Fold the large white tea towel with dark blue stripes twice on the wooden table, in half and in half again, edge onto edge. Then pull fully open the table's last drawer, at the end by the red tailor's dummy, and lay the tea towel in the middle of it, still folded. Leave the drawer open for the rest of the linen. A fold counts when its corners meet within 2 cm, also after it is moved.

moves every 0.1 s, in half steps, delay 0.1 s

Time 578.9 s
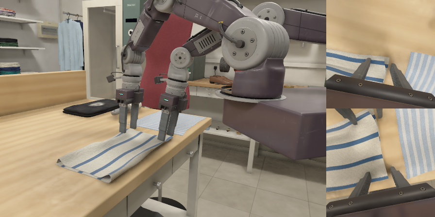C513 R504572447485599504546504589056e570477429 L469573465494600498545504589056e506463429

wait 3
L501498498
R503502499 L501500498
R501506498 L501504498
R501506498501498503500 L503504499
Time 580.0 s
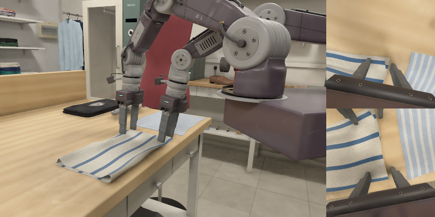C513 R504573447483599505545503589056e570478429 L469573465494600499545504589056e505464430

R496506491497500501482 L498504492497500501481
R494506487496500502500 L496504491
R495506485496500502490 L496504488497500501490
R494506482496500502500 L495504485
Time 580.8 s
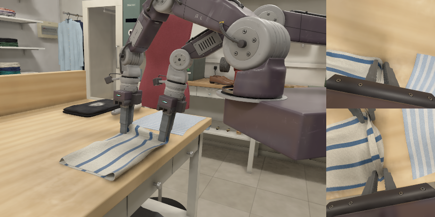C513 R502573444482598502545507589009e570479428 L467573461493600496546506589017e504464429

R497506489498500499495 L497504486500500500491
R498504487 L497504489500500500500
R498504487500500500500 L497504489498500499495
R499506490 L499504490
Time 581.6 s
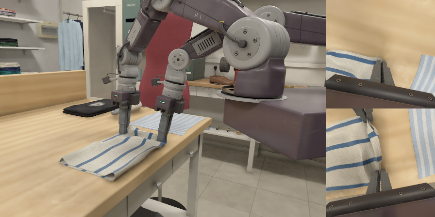C513 R500573441482598501545508589006e569480427 L466573459493600496546507589004e504463427

R508460510508500495500 L508458510507500497500
R510446511509500494500 L509444512508500495500
R511450509509500494500 L510448511508500495500
R507468507 L509468505
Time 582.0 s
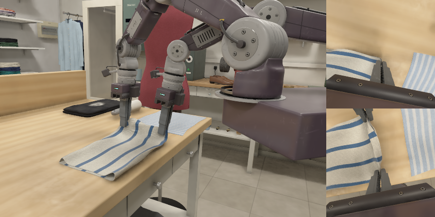C513 R501565443485599505545502589006e570476426 L467565461496600500546502589004e505458425

R503488502 L504488500
hold
hold
L501498498
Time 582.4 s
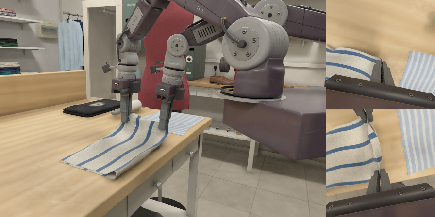C513 R501563444486599507545500589006e570475426 L467563461496600501546501589004e506456424

R507498497
R510492513 L508492514502500501500
R517482541501500503500 L517482541503500502500
R524472568498500503500 L524472568503500502500
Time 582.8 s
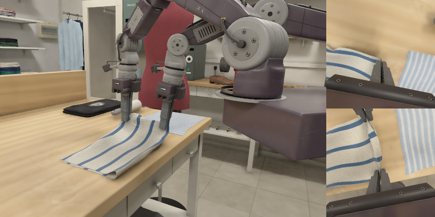C513 R502562446486599507545500589006e570474426 L468562463496600502546500589004e506456424

R532466585495500504500 L531466587505500503500
R536464595497500505500 L533464595506500501500
R535462596497500505500 L535462596506500501500
R536462595498500503500 L533462595508500502500
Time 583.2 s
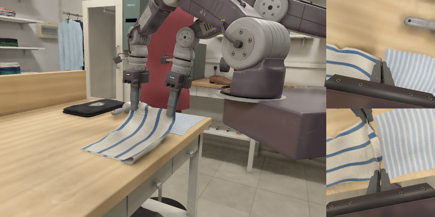C513 R509555464482598504545505589006e576468436 L474555482494600504546499589004e511458431

R535462596498500503500 L533462595507500504500
R519464561498500503500 L519464561506500501500
R494470499 L493468500508500495500
R472476443504502498500 L469474443508500491500
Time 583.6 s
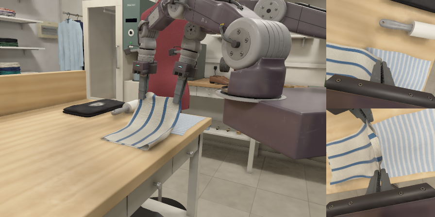C513 R513548480479598501545508589006e581469445 L479548498493599508546496589004e516465438

R459482409507502497500 L458482408506500490500
R458496399507500497500 L460496398504500490500
R465514401506500494500 L466514402504500493500
R475526414504500493500 L475526414505502496500
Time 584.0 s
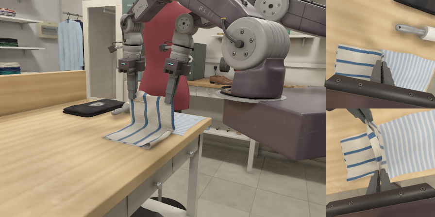C513 R505546462482598505545504589006e576467436 L470546479500599513545488589004e510455427

R484528431503500495500 L484528431504502498500
R492522455 L491520454503500499500
R499510478 L499508478
hold
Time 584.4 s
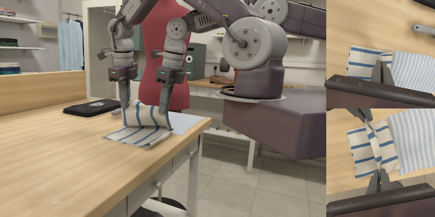C513 R501551450486599507545500589006e572472428 L466551467502599516545485588004e506451420

R504498500500500500500
hold
L501498498
R502498497
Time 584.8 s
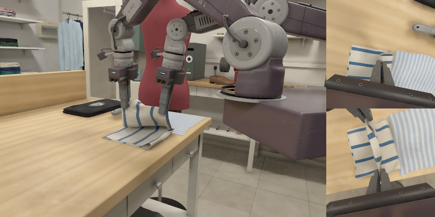C513 R501551450486599507545500589006e571472428 L467551467502599516545485588004e506451419

hold
R501506494 L501506494
R496522483502502501500 L496522483
R491536473501502503500 L491536473501502498500
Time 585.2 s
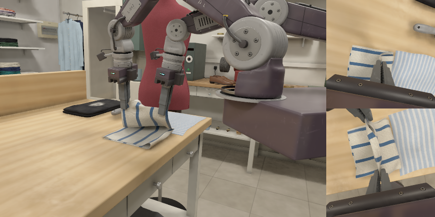C513 R500553449485599507546500589006e571473428 L466552466502599516545485588004e506451419

R488544467501502503500 L488544469
R488542467501502503500 L488542469
R490536470501502503500 L492534471
R490526475500500504500 L491526476
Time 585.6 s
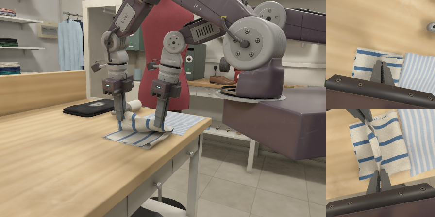C513 R497562442484598507547501588006e569477425 L463562460503599516546484587004e502455418

R491522476500500504500 L491522476
R491516476502500504510 L493518477500502500512
R494508480502500504500 L492508479
R494502480500500504528 L492502479500500500530
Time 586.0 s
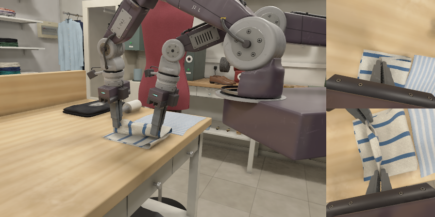C513 R495566437482598508547501588016e568481422 L461566455503599516547484587007e499457417

R493500477500500504500 L493500477
R491502473500500504500 L490500475
R487500471500500504500 L486498470
R487496468499500506500 L487496468
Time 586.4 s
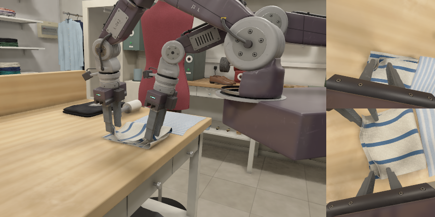C513 R492567433479597508547503588034e567481420 L458567450504599516546484587034e497457414

R489490472 L489490472
R495478481501500503511 L494478480499500502511
R500464493 L500462493
R504462500 L504462500
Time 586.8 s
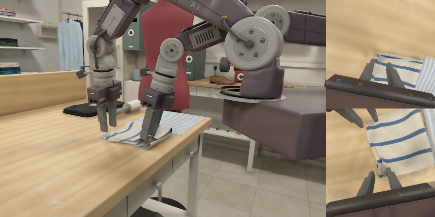C513 R489564428476597508547504588045e567481417 L456564446503599516546484587034e496456411

R506476501 L503478502
hold
L503498499
hold
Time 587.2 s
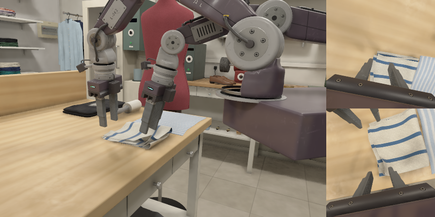C513 R490560428476597508547504588045e568478417 L456560446503599516547485587045e498453410

hold
hold
R525494513501498498500 L500512474491500504500
R546488528503498495505 L495526450480498506500
R561484538506500494500 L496534441472498507500
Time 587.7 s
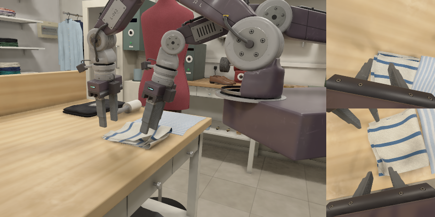C513 R491560429477597508547504588045e568476417 L456561444502599513547487588045e498453410

R568484542506500494500 L496534446474498505500
R570482543504500493500 L499530464483498504500
R568482542505500491505 L502526482
R560486537505500491500 L501524494496500502500
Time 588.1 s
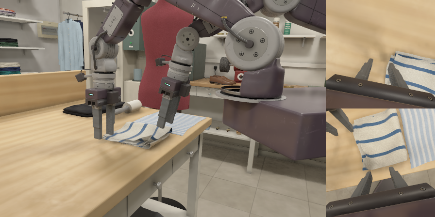C513 R504557438480597511546499589050e574462421 L455569434499600497545503589045e496457412

R548488529504500493500 L503522499
R528492515 L502512501
R511496505
L500504500
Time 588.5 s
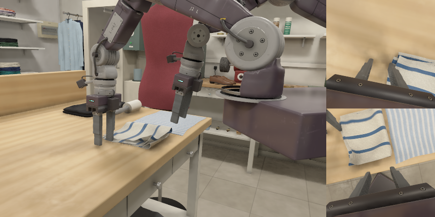C513 R514554444484598514546495589055e579455423 L455573433498600496545505589045e495459413

L496502502
L495502504
L495502504
L495502504
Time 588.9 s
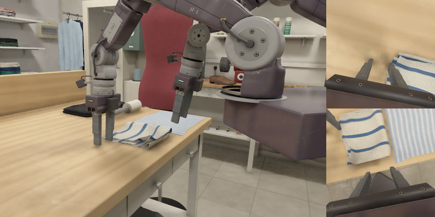C513 R514555444485598514546495589055e579456423 L454573434498600496545505589045e494460413

L495502504
L496502502
L499498502
L504478505502500501500
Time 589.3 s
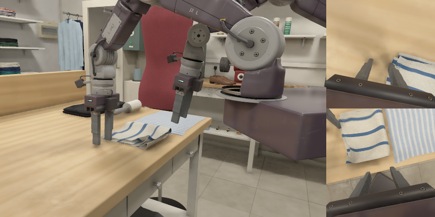C513 R514555444485598514546495589055e579456423 L453573435498600496545505589045e494461414

L509456512503500502517
L520454533507500500500
L531466552513500498529
L533478558515500498500
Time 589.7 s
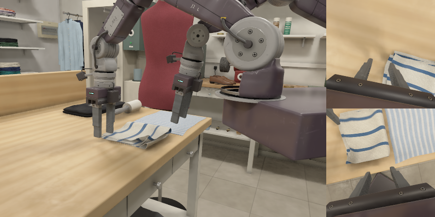C513 R514555444485598514546495589055e579456423 L455567438498600499545502589062e497456414

L528484550513500498500
L516490531508500498500
hold
hold
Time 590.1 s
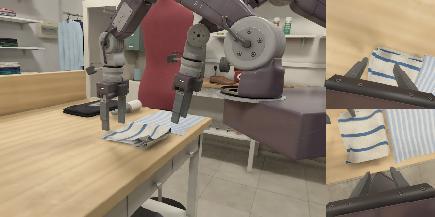C513 R514555444485598514546495589055e579456423 L460563448499600507545494589074e500454415

hold
R531506514503500499500
R561514530506500499500
R582518543507500497500
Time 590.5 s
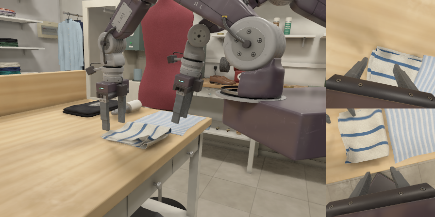C513 R516555445485598515546494589055e579455423 L460563448500600507545494589074e500454415

R593520548508500495500
R598522551509502496500
R595526549508502498500
R569540537502498504500
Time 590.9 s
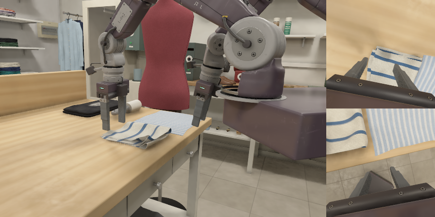C513 R534560455487597520546488588055e586448427 L460563448500600507545494589074e500454415

R538554523496494510500
R509550512495494511500
R490538508496496514500
R484532507496498514500
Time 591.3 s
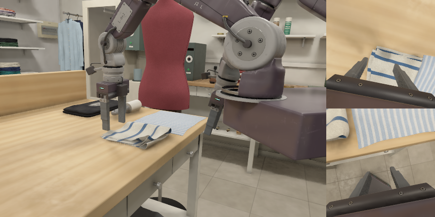C513 R544570460481596518544492589055e587450434 L460563448500600507545494589074e500454415

R483530501496498514500
R483530501496496514500
R478542510498496522500
R473556521499498532500
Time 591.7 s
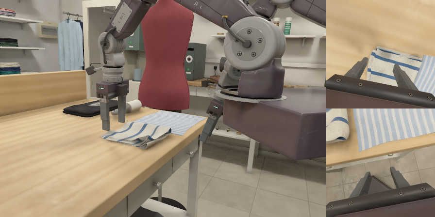C513 R540577461471595515543499591055e584455438 L460563448500600508545494589074e500454415

R477556533506500536500
R487550544513502536500
R502540555520506533500
R513530559523508528500
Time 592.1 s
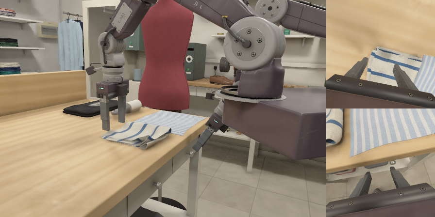C513 R535589468450585518541506591055e582469447 L460563449500600507545494589074e500454415

R511524551521508520500
R501524536513506513500
R488526523509502508500
R478530517506500506500
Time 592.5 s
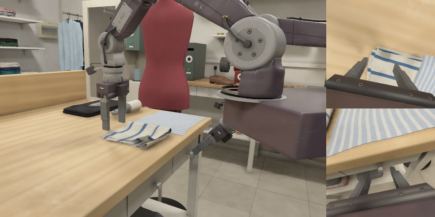C513 R536595478439573530545500589055e582482454 L460563448500600507545494589074e500454415

R474530512504500505500
R477528511501500506500
R484516507
R496506502
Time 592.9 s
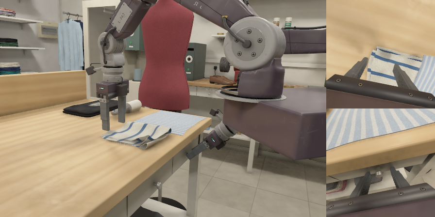C513 R530602481436570532545500589055e581491454 L460563448500600507545494589074e500454415

hold
R503498499502500501460
R501496498502500501460
R501498498500500500460
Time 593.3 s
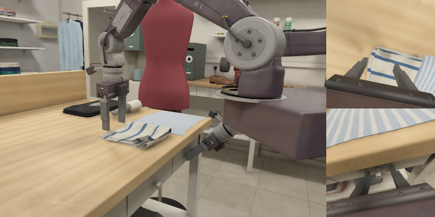C513 R530603482436569533545500589055e581492454 L460563448500600507545494589074e500454415

R503498499500500500469
R506498506500502500500
hold
hold
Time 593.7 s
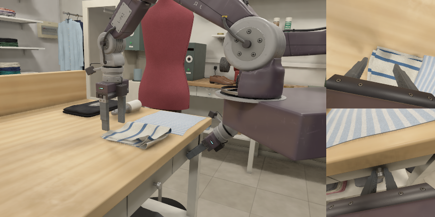C513 R529603481436569532544500590021e580492454 L460563448500600508545493589074e500454415

R504498505 L503496499
hold
hold
hold
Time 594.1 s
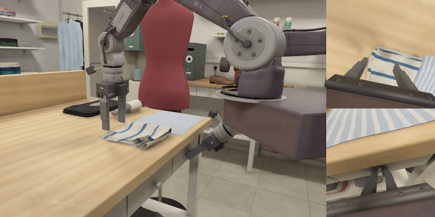C513 R529603481436570532544500590021e580492454 L460563448500600507545494589074e500454415

R513498501499502497500 L503498499
R538498488497502493500
R563500473495502490500
R578500465494502487500
R582500461491502480500
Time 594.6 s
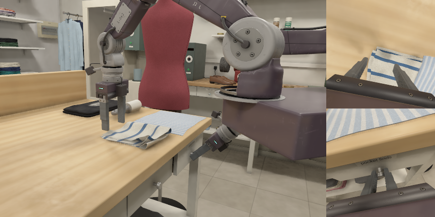C513 R535603478438572531544500590021e581490454 L460564449500600507545494589074e500454415

R585502461486502473500
R585502461485502467500
R589502458485502467500
R592502458485502467500
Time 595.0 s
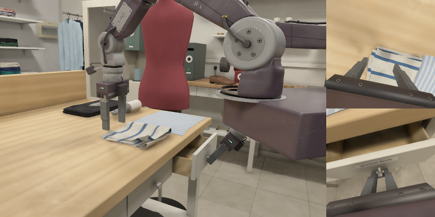C513 R551603470451584525545500589021e582482455 L460563448500600507545494589074e500454415

R593502456485502467500
R592504458483502466500
R593504456482500468500
R589504458484500469500
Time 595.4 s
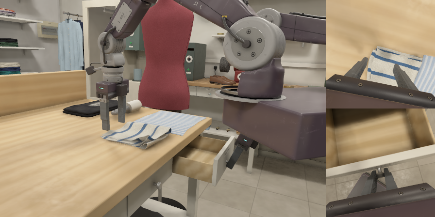C513 R568603461472595515545499589022e584475454 L460563448500600507545493589074e500454415

R579504464486502473500
R559502473489502479500
R535502484
R515502495499500494500
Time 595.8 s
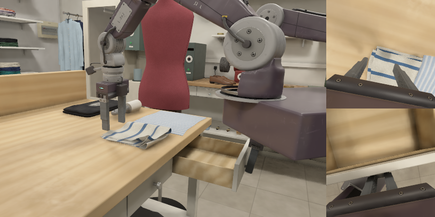C513 R583603454489599506545500589021e585473454 L460563448500600507545493589074e500454415

hold
hold
hold
R506502499
R509502496
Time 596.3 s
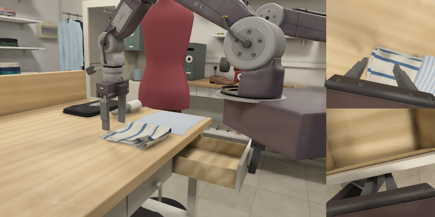C513 R584603453491599505545500589021e585472454 L460563448500600507545494589074e500454415

R515502495
R519502493
R519502493
R516502493
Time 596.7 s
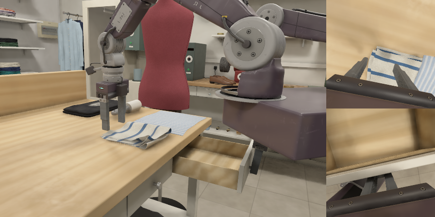C513 R586603452491599505545499589021e585473454 L460563448500600507545494589074e500454415

R516502493
R519502493
R521502492
R503500499500500500500
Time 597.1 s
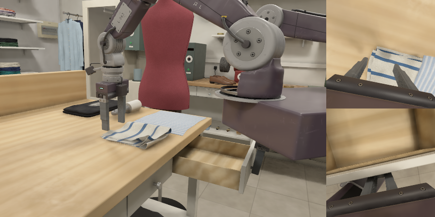C513 R586603452490599506545499589021e586473455 L459564448500600507545493589074e500454415

R503500499499500497500
hold
hold
hold
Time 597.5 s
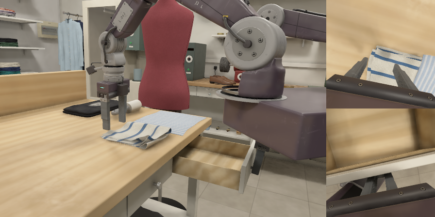C513 R586603452490599506545499589021e585473455 L460563448499600508545494589074e500454415

hold
R503500499500500500500
hold
hold
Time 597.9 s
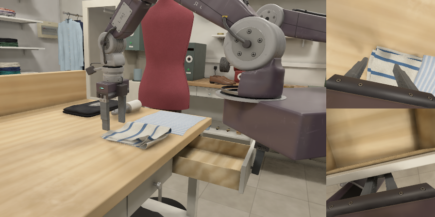C513 R586603452491599506545499589021e585473455 L460563448500600507545494589074e500454415

hold
R501498498500500500529
R500494500 L503498499501500503500
R496472502496500495500
R495446504493502489500 L504496498501500503500
R495420504492502486500 L503496499502500504500
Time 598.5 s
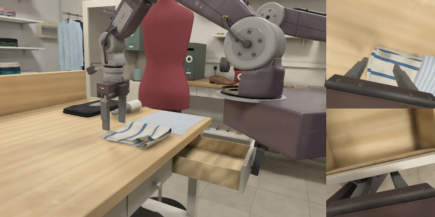C513 R586601452492600504545500589050e586470454 L460563448499600508545494589074e500453415

R493406503491500485500 L503498499
R484406499494500487500 L503498499502500504500
R469414497498500492500
R441430497504500498500 L501496498502500504500
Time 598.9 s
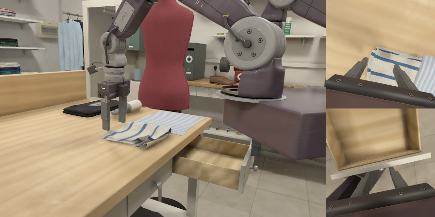C513 R584583453502600499546500589050e592453446 L460563448496600509546494589074e501452415

R417444498508500502506 L501496498502500504500
R407452499510500506500 L503498499502500504500
R407452499510500506500 L503498499501500506500
R405454498511500509500 L503496499501502506500
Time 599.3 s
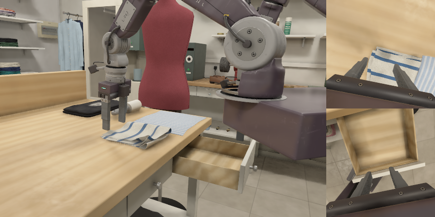C513 R568570453502600504546495589055e592445436 L460563448494599510546493589074e502451414

R404456495511500509506 L503496499502502504500
R403464490510500511500 L504498498502500504500
R400474483509500512500 L504498498502500504500
R399484478507498516500 L503498499502500504500
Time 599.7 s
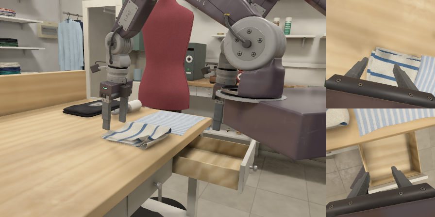C513 R547561452497599512546491588062e589445429 L460563448491599512546494588074e503450414

R398492475506498518507 L503498499502500504500
R397496472505498519500 L503496499502500504500
R397498469505498519500 L503496499502500504500
R398500468506500520500 L503498499501500503500
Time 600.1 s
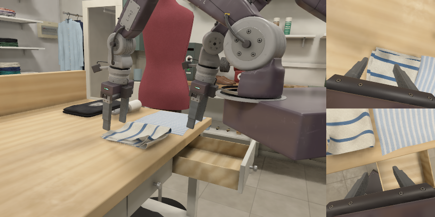C513 R525559448486598517547492588069e582451424 L460563448488598514547493588074e504449414

R399502466506500520505 L503498499501500503500
R402508461504498517500 L503498499501500503500
R412516456503498511500
R433522456
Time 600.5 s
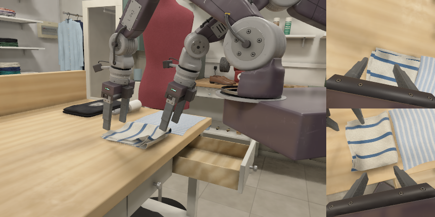C513 R503560441475595520547494588074e574461419 L460563449486598514547494588074e504448414

R452520464 L501496498502500501500
R476512478
L503498499
hold
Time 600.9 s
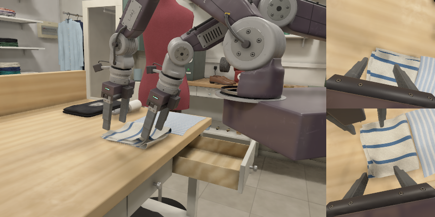C513 R492564433473594521547494588074e569473415 L460563448486598515547493588074e504448413

hold
R495512497498498499500 L496514500499500502500
R488526493498498496505 L490530501499498502505
R489528495498498496500 L490534501499498502500
